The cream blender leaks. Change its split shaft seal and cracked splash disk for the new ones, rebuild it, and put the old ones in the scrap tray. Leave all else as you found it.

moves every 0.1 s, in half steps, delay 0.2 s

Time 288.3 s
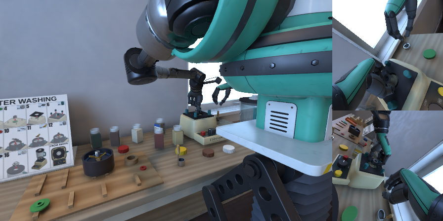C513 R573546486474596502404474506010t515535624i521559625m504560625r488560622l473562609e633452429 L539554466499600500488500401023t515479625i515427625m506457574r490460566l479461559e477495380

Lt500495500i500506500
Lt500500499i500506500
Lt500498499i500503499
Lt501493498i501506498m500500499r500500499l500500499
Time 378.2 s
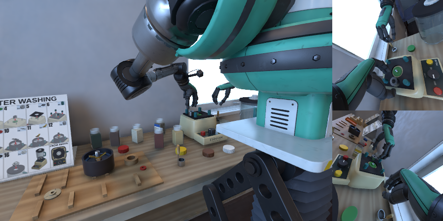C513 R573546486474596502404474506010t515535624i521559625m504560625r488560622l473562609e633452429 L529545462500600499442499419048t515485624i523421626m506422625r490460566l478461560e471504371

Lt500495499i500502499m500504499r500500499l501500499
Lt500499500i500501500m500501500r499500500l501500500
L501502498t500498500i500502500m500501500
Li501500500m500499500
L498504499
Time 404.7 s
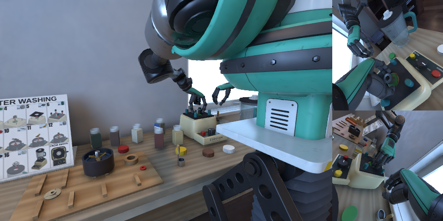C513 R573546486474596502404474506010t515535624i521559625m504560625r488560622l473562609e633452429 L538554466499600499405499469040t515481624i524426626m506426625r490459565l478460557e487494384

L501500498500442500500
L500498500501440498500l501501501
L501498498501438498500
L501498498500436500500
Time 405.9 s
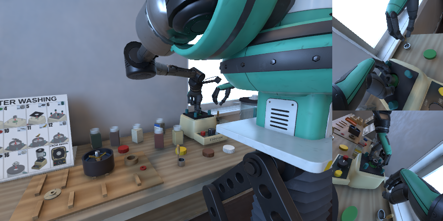C513 R573546486474596502404474506010t515535624i521559625m504560625r488560622l473562609e633452429 L539553466500600500500500400040t515481624i524426626m506426625r490459566l479461559e479492382

L500500500499438502500e551502518
L501500498499438502500e555500519
L501498498499436502500e559500516
L501500498500438500500e563504514
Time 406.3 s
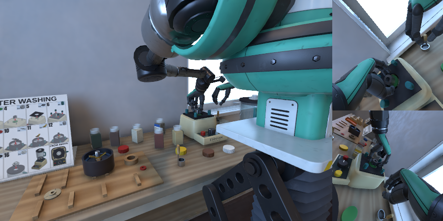C513 R573546486474596502404474506010t515535624i521559625m504560625r488560622l473562609e633452429 L539553466500600500542500409040t515481624i524426626m506426625r490459566l479461559e489493385

L501500498500440500500
L501500498499450502500
L501500498499464502500
L500500500499480502500
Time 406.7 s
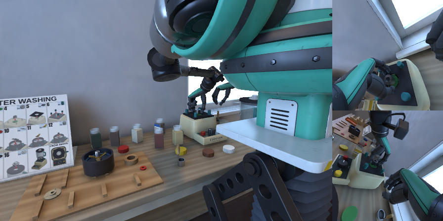C513 R573546486474596502404474506010t515535624i521559625m504560625r488560622l473562609e633452429 L539553467500600500578500438040t515481624i524426626m506426625r490459566l479461559e501494387

L500500500500492500500
hold
hold
Lt500497500i499504500m500502500
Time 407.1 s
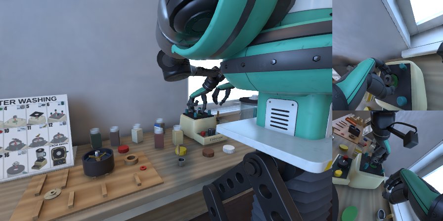C513 R573546486474596502404474506010t515535624i521559625m504560625r488560622l473562609e633452429 L539553467500600500584500445040t515481624i524426626m506426625r490459566l479461559e505494388

Lt500495500i499506500m500505500
Li500506500
Lt500496500i500506500m500505500
Lt500497500i500506500m500505500
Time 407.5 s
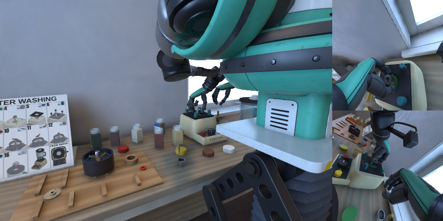C513 R573546486474596502404474506010t515535624i521559625m504560625r488560622l473562609e633452429 L539553467500600500583500445032t515477624i523430626m506429625r490459566l479461559e505494388

Lt500499500i500506500m500504500
Lt500501500m500505500
Li500501499m500505500
Lt500495499i499504498m500501499
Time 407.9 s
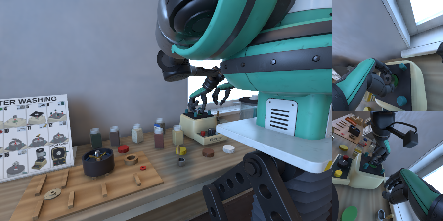C513 R573546486474596502404474506010t515535624i521559625m504560625r488560622l473562609e633452429 L539553467500600500583500445026t515477624i524436626m506435625r490459566l479461559e505494388

L501498498t501485497i499508498m500503498r500500498l500499498
Lt501481496i499510498m500505497r500500497l500500497
L501498498500506500500t501483496m500506498r500500497l501500497
L498500499500516500500i498511497m500507497r500500497l501499498
L498500499500530500500r500500497l501499498
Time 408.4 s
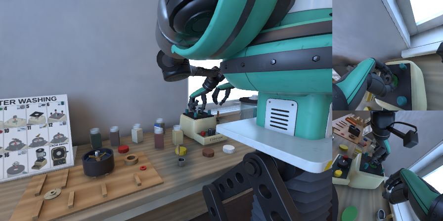C513 R573546486474596502404474506010t515535624i521559625m504560625r488560622l473562609e633452429 L539553467500600500583500444023t515474624i525437626m506435625r490460563l479461556e504494388

L498498499500542500500r500500497l500500498
L500500500500550500500r500500497l500500498
L500500500500552500500t502482495i498512496m499508497l500500498e445492491
L498500499500552500500t502479494i498513496m499509497r500499497l500499498
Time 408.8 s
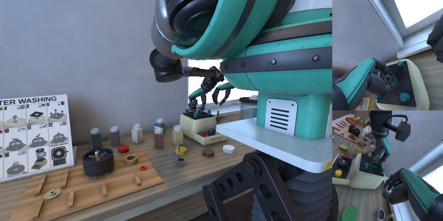C513 R573546486474596502404474506010t515535624i521559625m504560625r488560622l473562609e633452429 L539553466499600500565500424023t515474624i524437626m507436625r490460559l479460554e496495386

L498500499498554499500t502477493m499510497
L498500499498554499500
L498500499498554499500i497514495m500509496r499499499l500499499
L498500499501554498500
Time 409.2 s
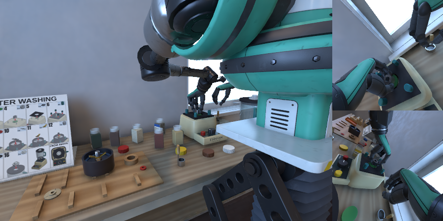C513 R573546486474596502404474506010t515535624i521559625m504560625r488560622l473562609e633452429 L539553466499600499533500405022t516474624i525437626m505437625r490459557l479459552e486493384

L498500499501554498500e463490487
L499500497500554500500e468488490
L498500499498554499500e474490492
L498500499498554499500e478496492
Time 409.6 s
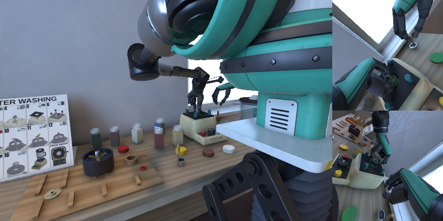C513 R573546486474596502404474506010t515535624i521559625m504560625r488560622l473562609e633452429 L539553466499600500495500400022t516474624i525437626m506437625r490458556l478458551e478492381

L498500499498552499500e483494493
L498500499500552500500e491496496
L498500499500554500500e495498497
L498500499498554499500
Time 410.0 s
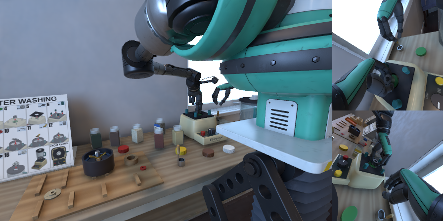C513 R573546486474596502404474506010t515535624i521559625m504560625r488560622l473562609e633452429 L539553466499600500459499409022t516474624i525437626m506437625r490458556l478458551e475491380

L498500499498554499500
L497500498498554499500
L497500498498554499500
L498500499498554499500
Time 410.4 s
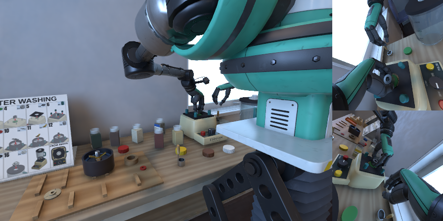C513 R573546486474596502404474506010t515535624i521559625m504560625r488560622l473562609e633452429 L539553466499600500428499430022t516473624i525437626m506436625r490458556l478458551e477492381

L497500501498554499500
L497500501500552500500
L497502501500548500500
L497502501500536500500
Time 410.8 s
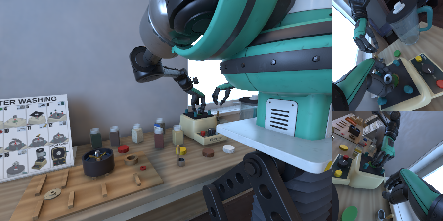C513 R573546486474596502404474506010t515535624i521559625m504560625r488560622l473562609e633452429 L539553466499600500408499461022t516473624i525437626m506437625r490458556l478458551e484494383

L497500501497524501500
L497500501499512502500
hold
hold
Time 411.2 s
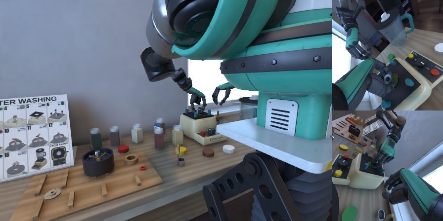C513 R573546486474596502404474506010t515535624i521559625m504560625r488560622l473562609e633452429 L539553466499600499402499480021t516473624i525437626m506437624r490458556l478458551e492493386

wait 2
Lt500489497i498508498m500504499
Lt500499500i500500501m500501500
Lt500501500i500499500m500499500
Lt500502500i500499500m500499500
Lt500502500i500499499m500498500
Lt500503499i500498499m500498499
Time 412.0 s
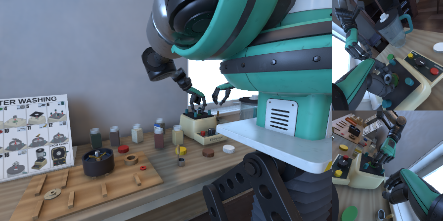C513 R573546486474596502404474506010t515535624i521559625m504560625r488560622l473562609e633452429 L538553466499600500402499480026t516475624i525434627m506434625r490458556l478458551e491493386

Lt500507500i500489499m500491500r500501504l500501503
Lt499505500i499489499
Li498494499m500495500r501502504l501503504
Li499500500r500501505l501501504
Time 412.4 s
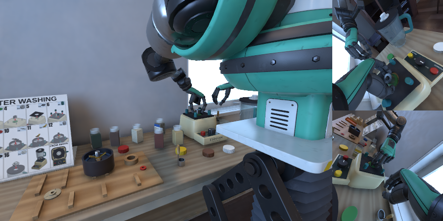C513 R573546486474596502404474506010t515535624i521559625m504560625r488560622l473562609e633452429 L538554466499600500402499479040t516481624i525425626m506427625r490459559l478459553e491493386

L501500498500496500500i499502500l500500503
L501500498500488500500r500499503l500500503
L498500499500474500500t500499500i500501500r500500502
L498500499500456500500r500500502l500500502e446500483
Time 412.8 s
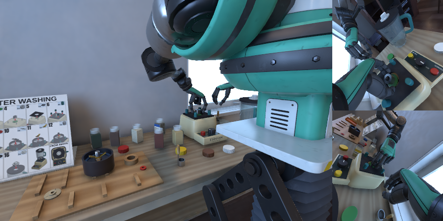C513 R573546486474596502404474506010t515535624i521559625m504560625r488560622l473562609e633452429 L538554466499600499403499476041t515482624i524425625m506426625r490460564l479461558e490493385

L501500498501442498500l500500501e440494478
L501498498501436498500
L501496498501436498500
L501498498500434500500
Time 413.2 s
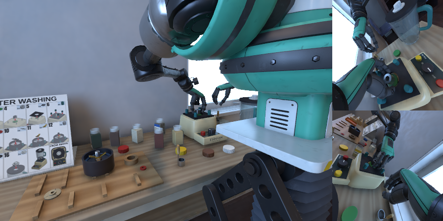C513 R573546486474596502404474506010t515535624i521559625m504560625r488560622l473562609e633452429 L538554466499600500418499443040t515481624i524426625m506426625r490460566l479461559e479492382

L500500500500434500500
L500498500500434500500
L500500500500434500500
L500498500500434500500
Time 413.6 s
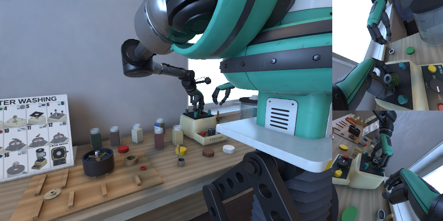C513 R573546486474596502404474506010t515535624i521559625m504560625r488560622l473562609e633452429 L539554466499600499451499413040t515481624i524426625m506426625r490460566l479461559e475489380

L503500499500434500500
L501500498502432501500e525502513
L503498499502432501500e533502515
L500498500502434501500e539504517
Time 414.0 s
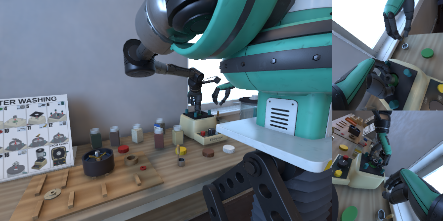C513 R573546486474596502404474506010t515535624i521559625m504560625r488560622l473562609e633452429 L539554466500600499495499400040t515481624i524426625m506426625r490460566l479461559e478490382

L500498500500434500500e548506518
L500500500499434502500
L500500500499434502500
L501500498499434502500
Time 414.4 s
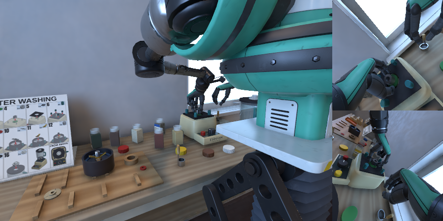C513 R573546486474596502404474506010t515535624i521559625m504560625r488560622l473562609e633452429 L539553466500600500540500408040t515481624i524426625m506426625r490460566l479461559e487491385

L501500498500434500500
L503498499500436500500
L500500500499448502500
L501500498499462502500
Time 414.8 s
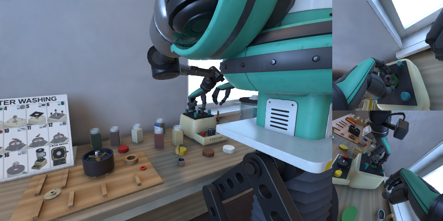C513 R573546486474596502404474506010t515535624i521559625m504560625r488560622l473562609e633452429 L539553467500600500580500440040t515481624i524426625m506426625r490460566l479461559e500493388

L498500499500478500500
L500500500
hold
hold
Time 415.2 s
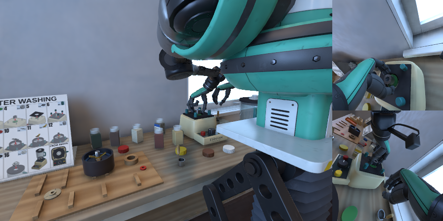C513 R573546486474596502404474506010t515535624i521559625m504560625r488560622l473562609e633452429 L539553467500600500587500451040t515481624i524426625m506426625r490460566l479461559e507493388

hold
Lt500498500i500503500m501502500
Lt500496500i500505500m501504500
Lt500496500i500505500
Lt500496500i500505500m500504500
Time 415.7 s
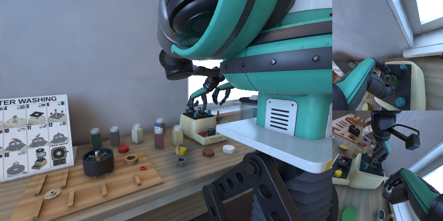C513 R573546486474596502404474506010t515535624i521559625m504560625r488560622l473562609e633452429 L539554467500600500587500451036t515479624i524428625m507428625r490460566l479461559e507493388

Lt500496500i500505500m500504500
Lt500496500i500505500m500504501
Lt500501500i500505500m500504501
Li500501500m500505500
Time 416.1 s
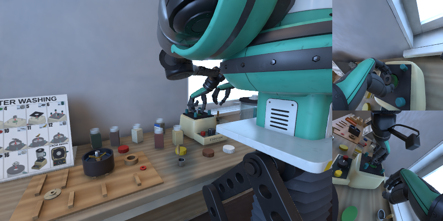C513 R573546486474596502404474506010t515535624i521559625m504560625r488560622l473562609e633452429 L539553467500600500587500451027t515475624i524434625m507433625r490460566l479461559e507493388

Lm500506500
L501498498500506500500t500493499i499504499m500503499e492492502
L502498497500516500500t501484497i499508498m499506497r500500497l500500498
L501498498500532500500t502477494i498511497m499510495l501500497
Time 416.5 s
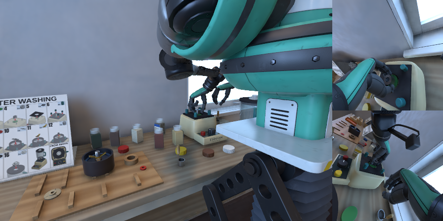C513 R573546486474596502404474506010t515535624i521559625m504560625r488560622l473562609e633452429 L539553467500600500586500449024t515475624i524436625m507436626r490460566l479461559e506492388

L501500498500544500500t501481495r500500497
L500500500500550500500t500486496i499509497m500508496r500500497l501499497
L498500499500554500500r500500497
L499498497498556499500m500507497r500500497l500500498
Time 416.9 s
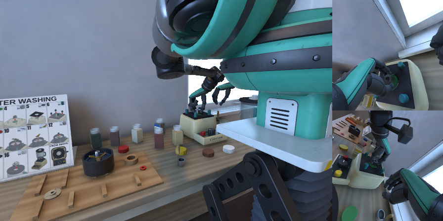C513 R573546486474596502404474506010t515535624i521559625m504560625r488560622l473562609e633452429 L539553466499600500570500428022t516474624i524436625m506436625r490460562l479461556e497492387

L501498498498556499500t500484495r500499497l500500498e445490489
L501498498500554500500t500482495i498510497m499509497l500500498e449488489
L499498497500554500500t500480494i498511497m499510496r500499498l500499498e453490487
L499498497498554499500t500486496i498508497m500507497r500499498e457494485
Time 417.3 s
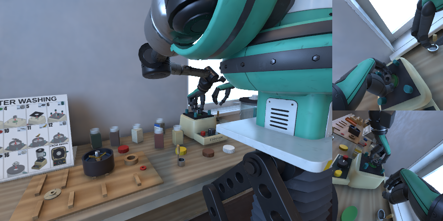C513 R573546486474596502404474506010t515535624i521559625m504560625r488560622l473562609e633452429 L539553466499600500537500407022t516474624i524437625m506436625r490459559l479460553e486491385

L498498499498556499500t500484496i498510497m500509497l500499499e461492486
L498500499501556498500t500482495i498512496m500510496r500499499l500499499e466494486
L498500499501556498500t500479493i498513496m500511495
L498500499498554499500r499499499
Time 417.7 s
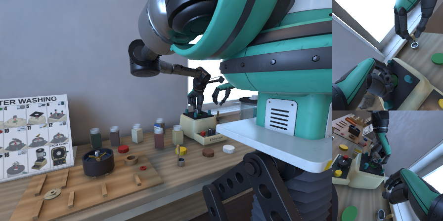C513 R573546486474596502404474506010t515535624i521559625m504560625r488560622l473562609e633452429 L539553466499600500499500400022t516473624i524436625m506436625r490458557l478459551e479489382

L498500499498554499500t500479494
L498500499498554499500
L498500499500556500500
L498500499500556500500
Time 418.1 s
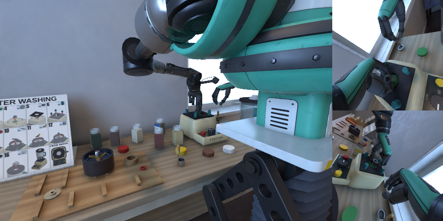C513 R573546486474596502404474506010t515535624i521559625m504560625r488560622l473562609e633452429 L539554466499600500462499408022t515473624i524437625m506436625r490458556l478458551e475489381

L497500501498554499500
L497500501498554499500
L497500501498556499500
L497500501498556499500
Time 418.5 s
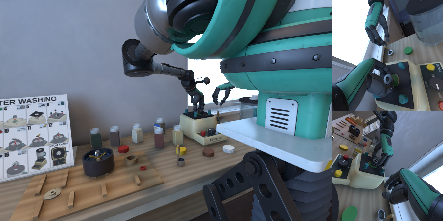C513 R573546486474596502404474506010t515535624i521559625m504560625r488560622l473562609e633452429 L539553466499600500430499429022t515473624i524437625m507436625r490458556l478458551e477490381

L497500501498554499500
L497500501500554500500
L497500501500550500500t501479493i498512496m499510496
L497500501498538499500
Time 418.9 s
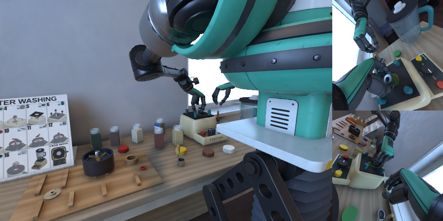C513 R573546486474596502404474506010t515535624i521559625m504560625r488560622l473562609e633452429 L539554466499600500408499460022t515473624i524437625m507436625r490458556l478458551e484493383

L497500501497526501500
hold
hold
L497500501500500500500
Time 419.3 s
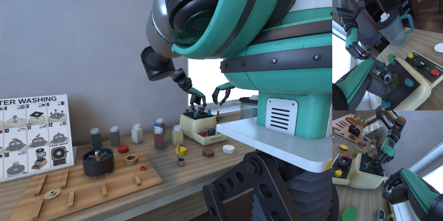C513 R573546486474596502404474506010t515535624i521559625m504560625r488560622l473562609e633452429 L539554466499600500402499480022t516473624i524437625m506436625r490458556l478458551e492492386

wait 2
Lt500484496i499509498m500507498
Lt500495499i500503499m500503499
Lt500501500i500499500m500499500
Lt500501500
Lt500502500i499499500m500498500
Lt500502500i499498500m500498500
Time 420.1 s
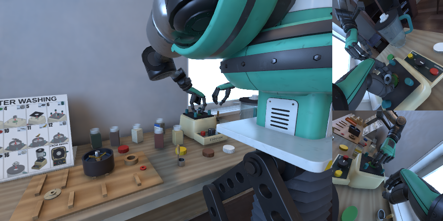C513 R573546486474596502404474506010t515535624i521559625m504560625r488560622l473562609e633452429 L538554466499600500402499480026t516475624i524434626m506434625r490458556l478458551e491492386

Lt500505500i500493500m500494500r500501501l500501501
L500500500t499505500i500491500m500493500r501503503l500501504
Lr500501506l500501503
Li500498500r500501505l501501505
Ll501501504
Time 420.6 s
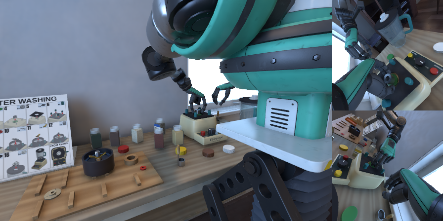C513 R573546486474596502404474506010t515535624i521559625m504560625r488560622l473562609e633452429 L538554466499600500402499480038t515480624i524426626m506427625r490460559l478459554e492492386

L500498500500492500500r500500502l501501504
L500498500500480500500r500500502l500500502e468500493
L498500499500464500500r500500502e450500485
L498502499500450500500r500500502l500500501e440498481
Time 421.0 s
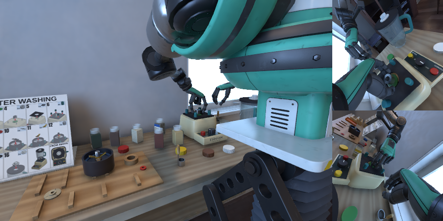C513 R573546486474596502404474506010t515535624i521559625m504560625r488560622l473562609e633452429 L538554466499600499403499476040t515481624i524425626m506426625r490460563l479461558e489492385

L501500498500440500500
L501500498500436500500
L500496500503434499500
L499498497501434498500
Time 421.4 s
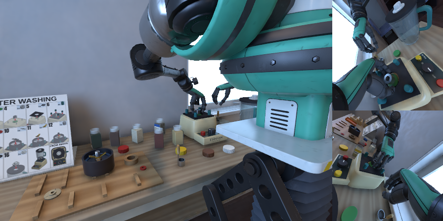C513 R573546486474596502404474506010t515535624i521559625m504560625r488560622l473562609e633452429 L538554466499600499417499444040t515481624i524425626m506426625r490460565l479461560e478491382

L501498498500434500500
L501500498500432500500
L502498501500432500500
L500498500500432500500
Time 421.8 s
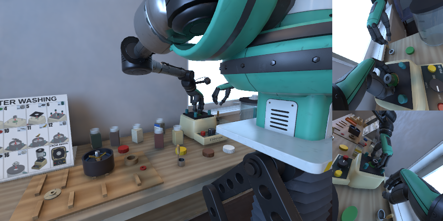C513 R573546486474596502404474506010t515535624i521559625m504560625r488560622l473562609e633452429 L538554466499600499451499413040t515481624i524425626m506426625r490460566l479461560e475487381

L502498501500434500500
L502500501502434501500e531502514
L500500500502434501500e539502517
L500500500500432500500e546504517
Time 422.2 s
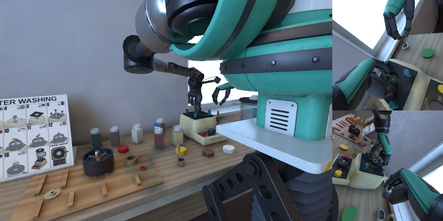C513 R573546486474596502404474506010t515535624i521559625m504560625r488560622l473562609e633452429 L539553466500600499495499400040t515481624i524425626m506426625r490460566l479461560e479488383

L500500500500432500500e554508517
L500500500499434502500e559512516
L501498498499434502500e564526513
L501500498499434502500
